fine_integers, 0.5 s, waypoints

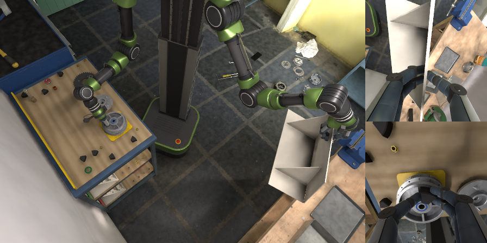R 460 -229 952, -7 4 -100, -48 -88 0, 16, tips 0 -16 145, 12 16 145, -12 18 147. L 339 782 1345, 2 22 -97, 7 97 23, 0, tips 0 6 145, 12 -8 146, -12 -8 146. Base. Camera 904 297 2176, -44 -9 -89, -33 94 7
45986,-22889,95205,-30209,7705,1216,1645,0,-1646,14464,1152,1641,14547,-1152,1778,14664,33921,78216,134456,1147,31094,3554,0,0,622,14481,1152,-766,14604,-1151,-755,14610,0,0,0

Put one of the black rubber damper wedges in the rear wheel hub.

46106,-22990,95159,-30206,7689,1231,191,0,-500,14100,1152,1046,14372,-1152,567,14265,34120,78110,134551,1154,31111,3559,0,0,-1466,13299,1152,1139,13601,-1152,1498,13331,15,8,3
